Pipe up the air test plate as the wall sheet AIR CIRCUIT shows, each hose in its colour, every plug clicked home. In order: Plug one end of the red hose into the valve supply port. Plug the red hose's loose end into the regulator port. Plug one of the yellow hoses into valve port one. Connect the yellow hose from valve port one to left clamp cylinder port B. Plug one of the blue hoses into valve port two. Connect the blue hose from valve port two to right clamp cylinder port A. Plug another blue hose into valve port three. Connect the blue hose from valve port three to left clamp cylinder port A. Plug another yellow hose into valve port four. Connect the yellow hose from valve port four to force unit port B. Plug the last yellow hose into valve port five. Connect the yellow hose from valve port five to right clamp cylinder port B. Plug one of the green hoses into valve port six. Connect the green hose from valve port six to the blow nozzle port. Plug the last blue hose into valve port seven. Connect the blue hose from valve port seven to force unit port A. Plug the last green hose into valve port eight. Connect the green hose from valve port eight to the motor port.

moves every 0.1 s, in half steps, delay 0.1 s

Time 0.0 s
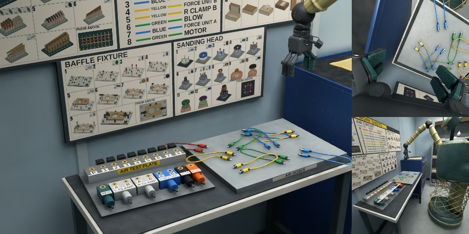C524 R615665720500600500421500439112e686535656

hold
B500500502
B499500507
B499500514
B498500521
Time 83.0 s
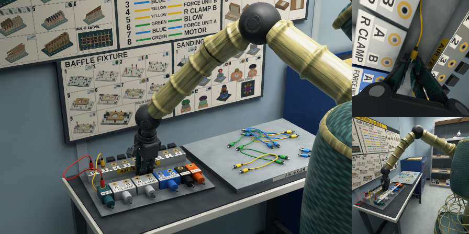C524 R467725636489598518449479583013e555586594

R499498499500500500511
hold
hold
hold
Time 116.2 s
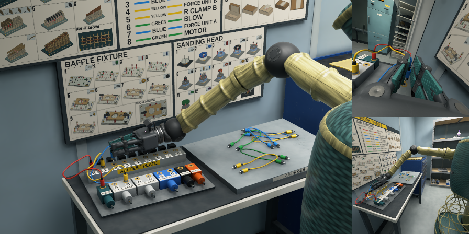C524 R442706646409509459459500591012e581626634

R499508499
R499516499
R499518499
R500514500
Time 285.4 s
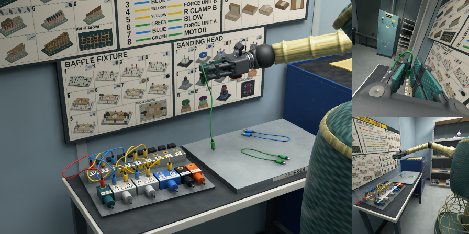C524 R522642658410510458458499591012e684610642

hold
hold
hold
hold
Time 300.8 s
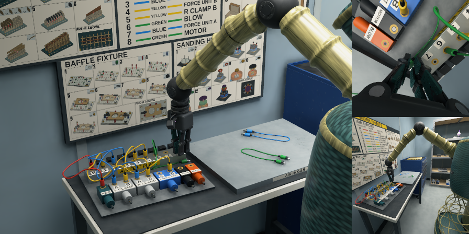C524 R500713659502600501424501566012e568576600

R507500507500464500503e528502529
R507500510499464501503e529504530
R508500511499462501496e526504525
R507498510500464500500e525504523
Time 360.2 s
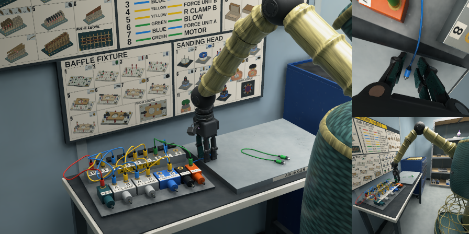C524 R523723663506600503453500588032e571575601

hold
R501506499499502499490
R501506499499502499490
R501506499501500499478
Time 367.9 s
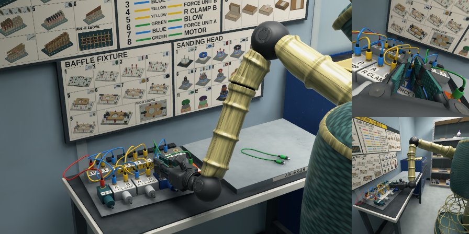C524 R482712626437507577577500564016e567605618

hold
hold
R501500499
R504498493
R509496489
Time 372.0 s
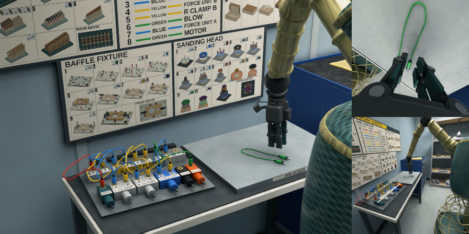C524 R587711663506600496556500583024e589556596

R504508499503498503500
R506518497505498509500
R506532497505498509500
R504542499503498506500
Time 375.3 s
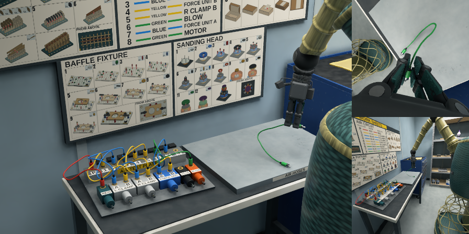C524 R600685658481597485533521592012e638537591

R526416489487480524500e616488482
R521422493488482525500
R516426496490482527500
R509432497491480528500
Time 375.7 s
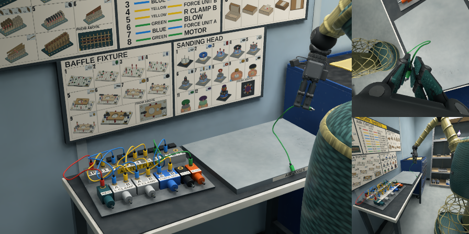C524 R606667656467590473515533593012e662536588

R503436503492480530500
R497444506492482530500
R490446510494484531500
R479452512495484532500
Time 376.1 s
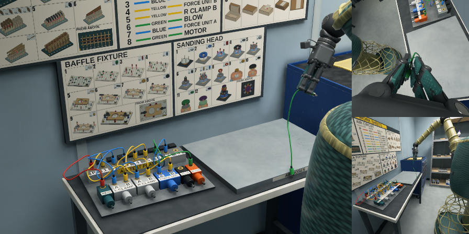C524 R606654656453580463494539592012e680541589

R469456516499486534500
R459464523501488535500
R453470526501488535500
R446474527504490535500
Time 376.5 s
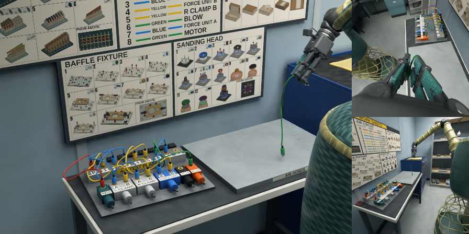C524 R599645661439567457475535590012e691551597

R439476529504494535500
R434480527504496538500
R432486530504496538500
R429492533504498538500e520576561
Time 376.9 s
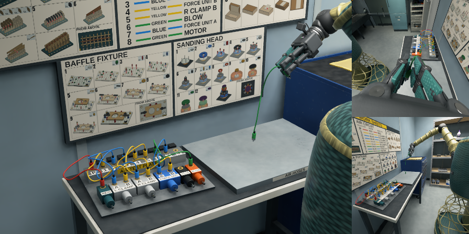C524 R586640667426550454461524589012e696564609

R429494533502502537500e516578560
R430496528501504535500
R432500524501504535500
R437506521499504531500
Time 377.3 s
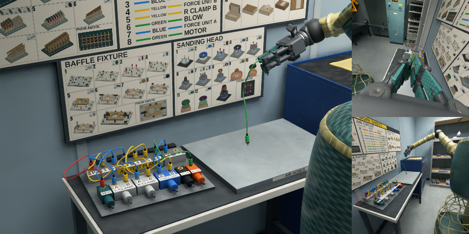C524 R571639673416529454456512589012e697579621

R446508519499506528500
R453506515500506525500
R460506511498506521500
R469506508497504517500
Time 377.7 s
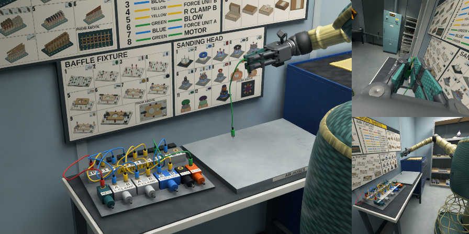C524 R560640678411512456456503590012e695590629

R474508505498504513500
R480508502498504510500
R483506500498502507500
R490504498
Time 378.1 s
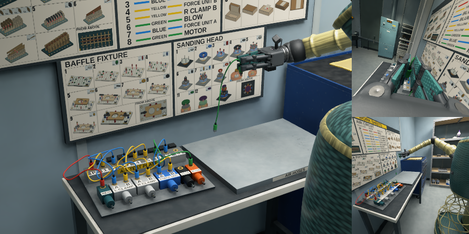C524 R555641679409503458458501591012e693595632

R494504497
R497502497501500501500
hold
hold
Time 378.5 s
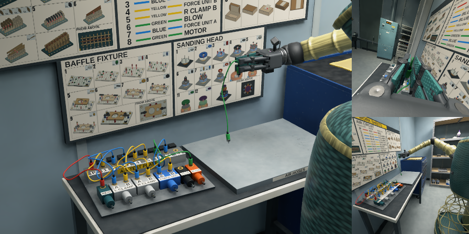C524 R554642679409502458458500591012e693596633

hold
hold
hold
hold
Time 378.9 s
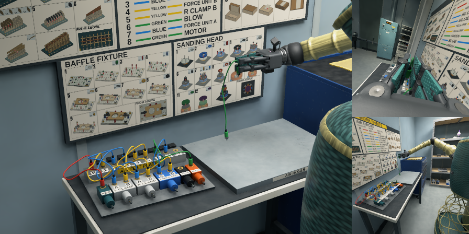C524 R554642679409502458458500591012e693596633

hold
hold
hold
hold
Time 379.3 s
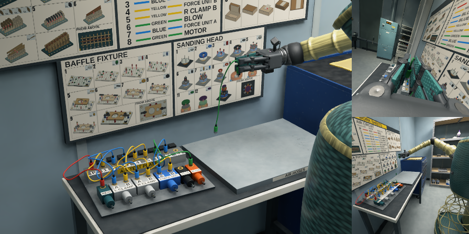C524 R554642679409502458458500591012e693596633

hold
hold
hold
hold
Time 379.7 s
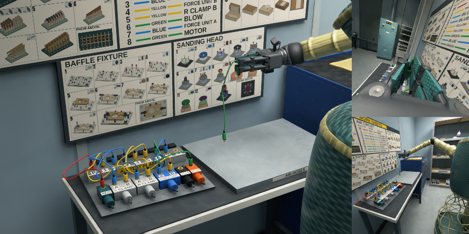C524 R554642679409502458458500591012e693596633

hold
hold
hold
hold
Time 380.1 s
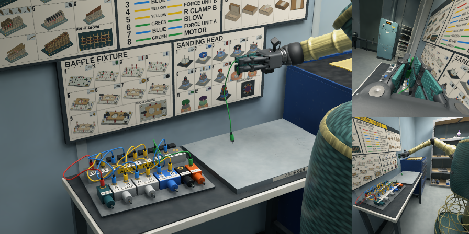C524 R554642679409502458458500591012e693596633

hold
hold
hold
R496502501
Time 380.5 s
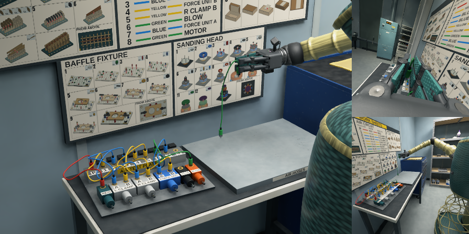C524 R554642679409502458458500591012e693596633

R491508503
R492518500
R496528493
R500540480
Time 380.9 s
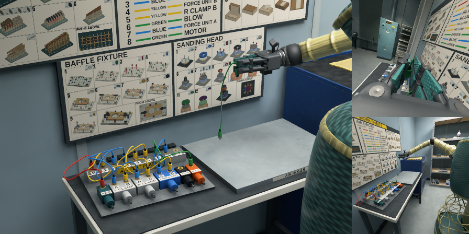C524 R553645679409502458458500591012e691597634

R501552472
R495562466
R485566462
R474570461
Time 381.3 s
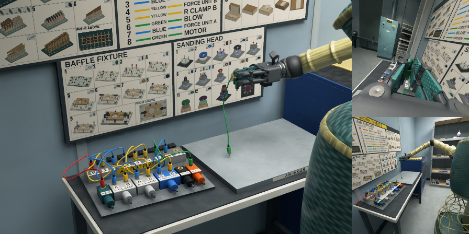C524 R552657673409501459459500591012e692603636

R465570464
R455572468
R447572471
R437570472
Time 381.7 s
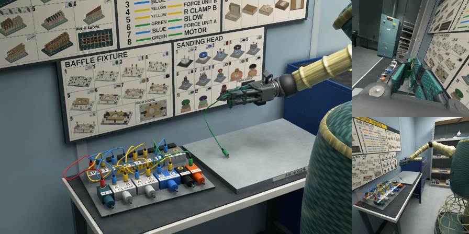C524 R544673666409501458458500591012e683609641

R430568473
R424564473
R418562476
R417558486
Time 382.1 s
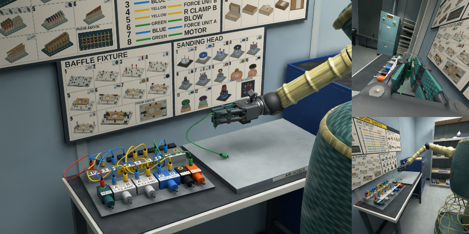C524 R528688660409501458458500591012e667617648

R417554500
R418546515
R420540530
R430534540
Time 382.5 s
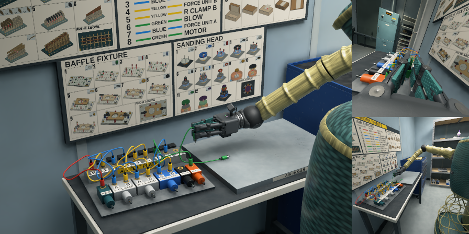C524 R510699661409502458458500591012e648625651

R441528543
R457524536
R470518523
R481510515
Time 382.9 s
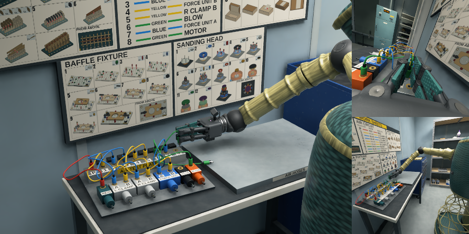C524 R499706669409502458458500591012e635631652

R490504510
hold
hold
hold
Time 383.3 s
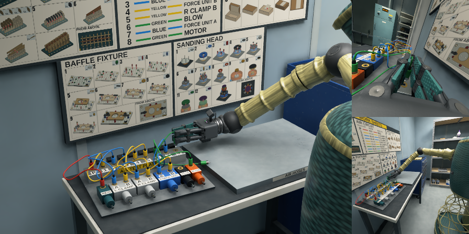C524 R497707671409502458458500591012e634632652

R499500499
hold
hold
R500498500
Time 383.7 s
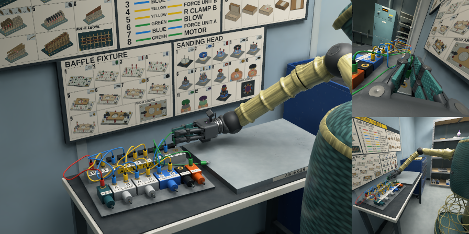C524 R497707671409502458458500591012e634632652

hold
hold
hold
hold
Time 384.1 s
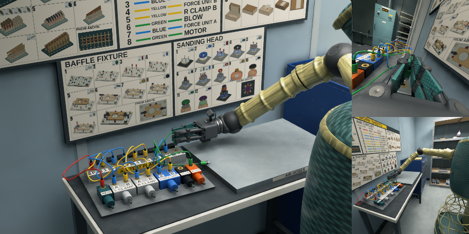C524 R497707671409502458458500591012e634632652

hold
R499506499
R499514499
R499516499
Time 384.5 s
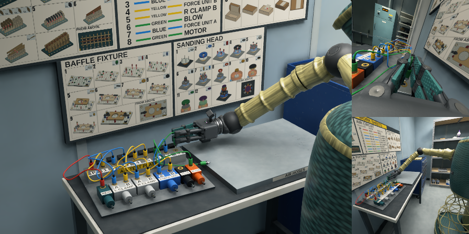C524 R497708671409502458458500591012e633633652

R501514499
R504514499
R506512500
R504516501
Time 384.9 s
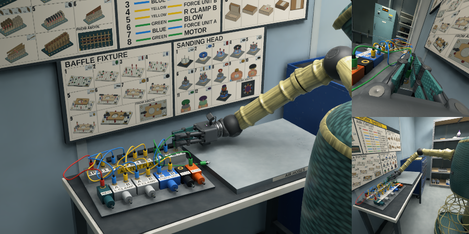C524 R497710671409501458458499591012e633636652

R504520501
R504524501
R504526501
R503524500
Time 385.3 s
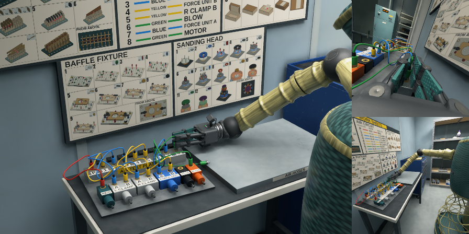C524 R497712671409500458458499591012e632638652

R503514500
R503506500
R501498499
R501496499
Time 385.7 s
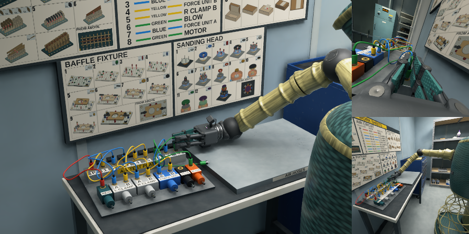C524 R497712671409501458458499591012e633637652

R503494500
hold
R503494500
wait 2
R503498500
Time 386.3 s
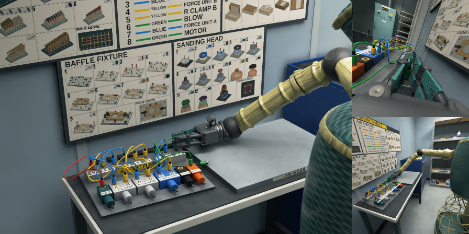C524 R497712671409502458458500591012e633636652

R503500500500500500513
R503502500
hold
hold
hold
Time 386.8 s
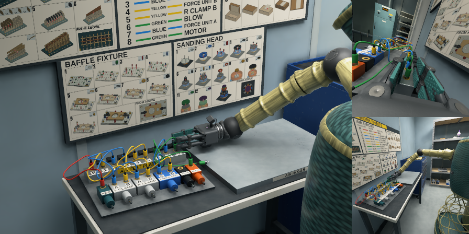C524 R497713671409501459459500591025e633637652

R504498501
R513496504
R527492510
R539484518
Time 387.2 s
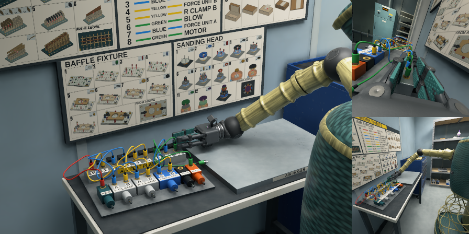C524 R499712672409502459459500591025e635636652

R550472524
R556464524500500497500
R549460516502502493500
R537460509506502489500
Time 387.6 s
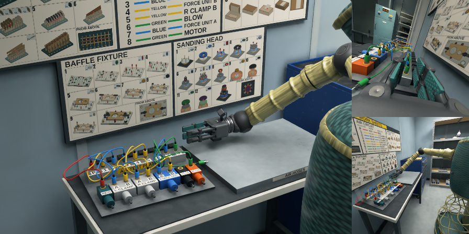C524 R510706677409503459459500591025e645629652

R523466500509502483500
R511476492509504478503
R502488484512504472500
R499494482512504472500
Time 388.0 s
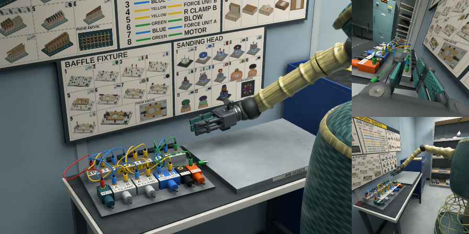C524 R515700676409518463462500593028e649614649

R497496489507504482500e507468490
Re531516503
R503502500e542542509
Re542546509
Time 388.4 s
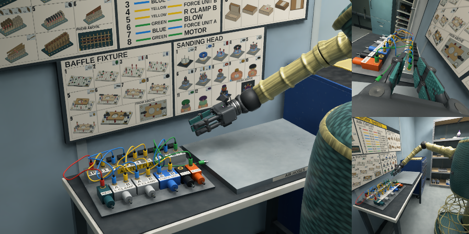C524 R515700674411529466464500593028e654615649

Re538546508
Re535550508
Re535548505
R501500501500500500500e530548505
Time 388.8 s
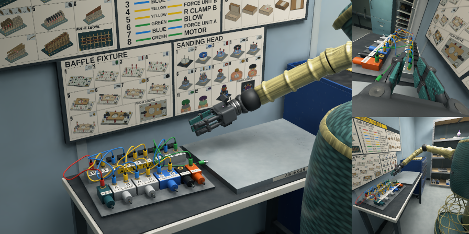C524 R515700674411530466464500593028e661625650

R500498500e528546503
R499498496500500497503e524538502
R499498490504502487500e506488497
R497498483509504475500e485438493
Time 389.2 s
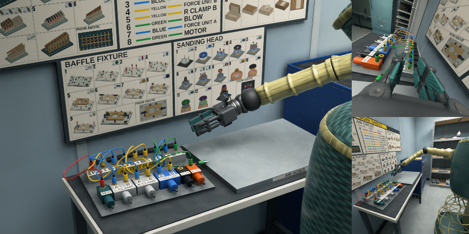C524 R515700674412532466464500593031e666630650

R493494479512506469500e471406487
R495496477512508466500e457392481
R498498480512508466500
R499498482512506466500
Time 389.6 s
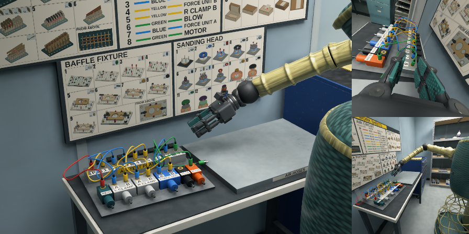C524 R514700670419553474469500595031e657609647

R498496480509506466500
R498498480509506466500
R499502479511508465500
R499504482509510466500
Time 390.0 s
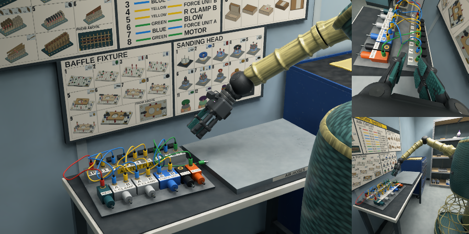C524 R514699666433572482474500596031e640585637

R498504480508512468500
R498508480505514468500
R498508480505516468500
R499508482505518468500
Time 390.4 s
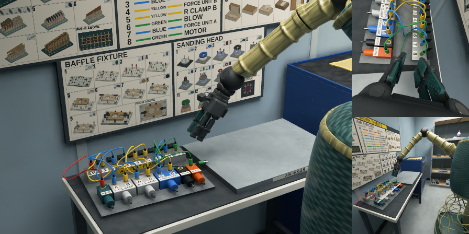C524 R514701662451586491484501599031e617568622

R499508479503520469500
R498508480502520470500
R498510480502520470500
R498508480502520470500
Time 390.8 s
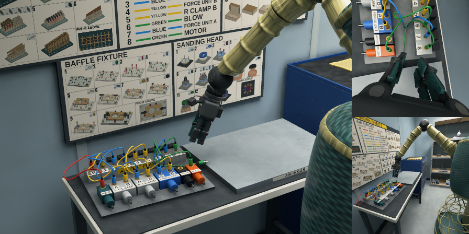C524 R514702658470595499498501600031e592561604

R498508477499518470500e402500425
R498510480498518472500
R499516484496516476500
R497522486498514480500
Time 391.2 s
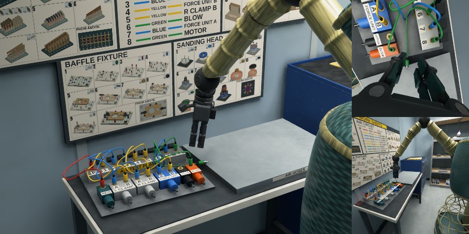C524 R514704654490600501513500599031e574562590

R499524487499510484500
R500524492499506490500
R500520497
R500516500
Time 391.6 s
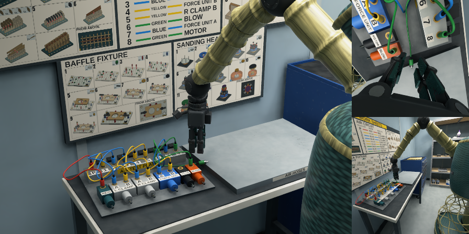C524 R514709652500600500519500598031e566566587

hold
hold
hold
R501500499
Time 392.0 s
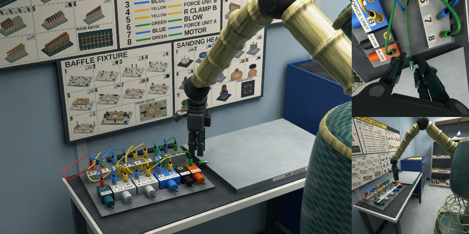C524 R513711652500600500519500598031e566567587

R500502500
R496508504500496494500
R490516507499492490500
R490532507499492490500
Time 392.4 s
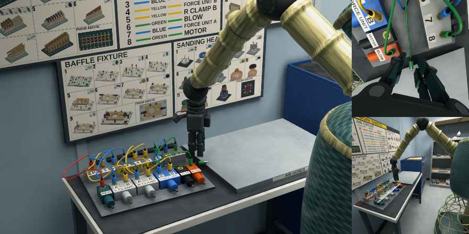C524 R512713653503600499516500599031e563570587

R496544507499494493500
R500546503
R501542499
R501528499501500499500
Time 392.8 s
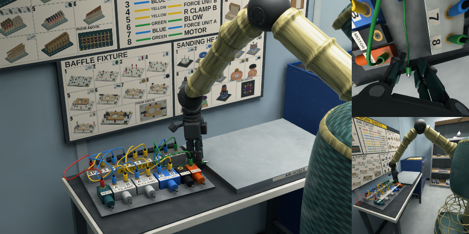C524 R512722654507600499514500599031e559577590

R501516499
hold
hold
R500506500499500501469
